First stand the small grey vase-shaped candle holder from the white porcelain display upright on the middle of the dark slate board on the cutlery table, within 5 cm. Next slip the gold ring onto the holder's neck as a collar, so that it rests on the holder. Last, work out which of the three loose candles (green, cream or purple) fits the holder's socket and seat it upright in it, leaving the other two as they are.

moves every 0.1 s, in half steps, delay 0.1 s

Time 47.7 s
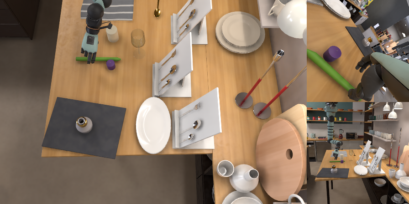C569 R423828443470595499498498400058t515510624i524583626m505583626r489540566l473538559e399774532

R499512504
R499504502
hold
hold
R501512498500498500500t500504501i500498500m500497500
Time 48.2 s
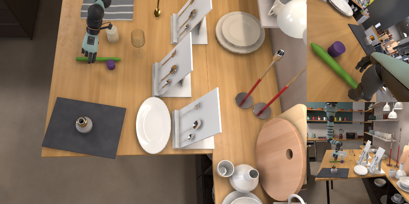C569 R422832445469595500498500400058t515510624i524583626m505583626r489540566l473538559e398774533

R501522498t500506501i500495500m500495500
R498524499t500505500m500494500
R500522500500500500500t500504500i500495500m500494500
R499520502t500504500i500495500m500494500
R500518500t500504500i499495500m500494500
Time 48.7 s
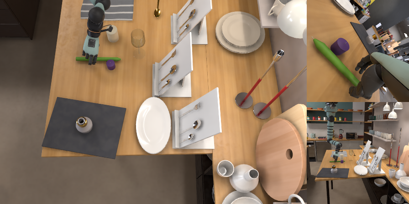C569 R422837445469595500499500400046t515516625i523577626m505576626r489540566l473538559e398774534

R500512500t500504500i499494500m500494500
Rt500505500i499494500m500494500
Rt500505500i499494500m500494500
Rt500505500i499494500m500494500
Rt500506500i499494500m500494500
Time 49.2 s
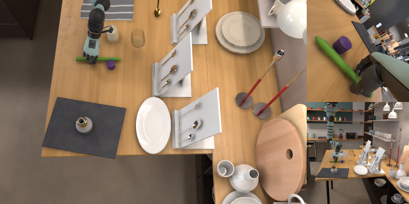C569 R422839445469595500499500400030t515522625i522568626m505567626r489540566l473538559e398774534

Rt500506500i499494500m500494500
Rt500506500i499494500m500494500
Rt500506499i499494499m500494499
Rt499503499i499493499m500498499
Rt500507498i500496499m500496498
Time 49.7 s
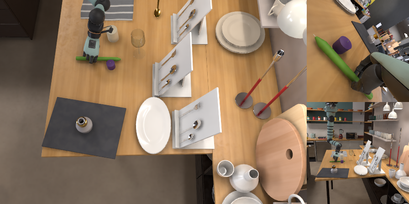C569 R422839445469595500499500400017t515529625i522560626m505560626r489540566l473538559e398774534

Rt501519494i499492497m500491496r500500498l500500499
Rt503530489i499487495m500486494r500500497l500500497
Rt504532487i499485494m500485493
Rr500500497
Ri499484493r500500497l500500498
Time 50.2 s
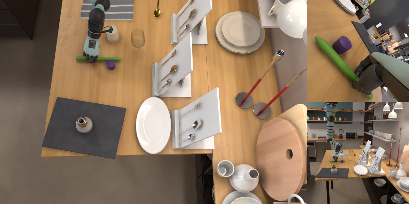C569 R422839445469595500499500400013t515531624i522559625m505559625r489540563l473538556e398774534

Rl500500498
Rr500500497l500500498
Rl500501498
R500496500
R499474502r500501498l500501498
R499448502
